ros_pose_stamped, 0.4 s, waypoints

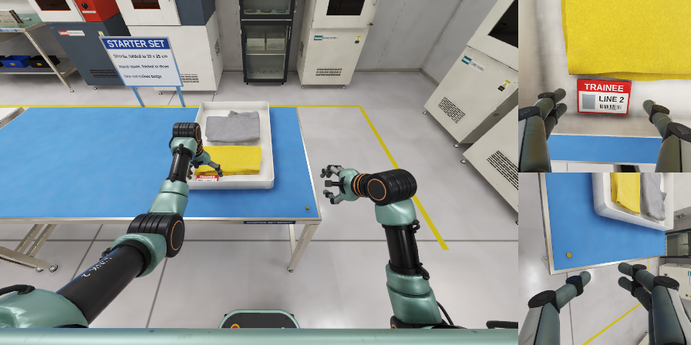R 515 -224 162, 60 24 -77, 79 -1 61, 38, tips 0 -28 146, 12 27 147, -12 27 147. L 643 226 54, 10 0 -99, 1 -100 1, 110, tips 0 64 146, 12 -63 147, -12 -63 147. Base. Head 0 50. Camera 131 0 682, 64 0 -77, 0 -100 0
right_pose: {position: {x: 0.5149, y: -0.2242, z: 0.1616}, orientation: {x: 0.638, y: 0.690, z: 0.309, w: 0.147}}
right_gripper: {position: 0.0383}
right_thumb: {thumb_x: 0.0000, thumb_y: -0.0283, thumb_z: 0.1457}
right_index: {index_x: 0.0115, index_y: 0.0270, index_z: 0.1466}
right_middle: {middle_x: -0.0115, middle_y: 0.0271, middle_z: 0.1468}
left_pose: {position: {x: 0.6430, y: 0.2258, z: 0.0542}, orientation: {x: 0.999, y: 0.004, z: 0.051, w: 0.002}}
left_gripper: {position: 0.1099}
left_thumb: {thumb_x: 0.0000, thumb_y: 0.0643, thumb_z: 0.1455}
left_index: {index_x: 0.0115, index_y: -0.0626, index_z: 0.1471}
left_middle: {middle_x: -0.0115, middle_y: -0.0627, middle_z: 0.1467}
base: {forward: 0.0000, left: 0.0000, turn_left: 0.000}
head: {pan: 0.001, tilt: 0.874}

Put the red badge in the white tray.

right_pose: {position: {x: 0.5148, y: -0.2242, z: 0.1617}, orientation: {x: 0.638, y: 0.690, z: 0.309, w: 0.147}}
right_gripper: {position: 0.0386}
right_thumb: {thumb_x: 0.0000, thumb_y: -0.0290, thumb_z: 0.1453}
right_index: {index_x: 0.0115, index_y: 0.0272, index_z: 0.1465}
right_middle: {middle_x: -0.0115, middle_y: 0.0272, middle_z: 0.1468}
left_pose: {position: {x: 0.6300, y: 0.2297, z: 0.1293}, orientation: {x: 0.994, y: 0.004, z: 0.109, w: 0.002}}
left_gripper: {position: 0.1098}
left_thumb: {thumb_x: 0.0000, thumb_y: 0.0637, thumb_z: 0.1457}
left_index: {index_x: 0.0115, index_y: -0.0630, index_z: 0.1470}
left_middle: {middle_x: -0.0115, middle_y: -0.0631, middle_z: 0.1466}
base: {forward: 0.0002, left: 0.0001, turn_left: 0.000}
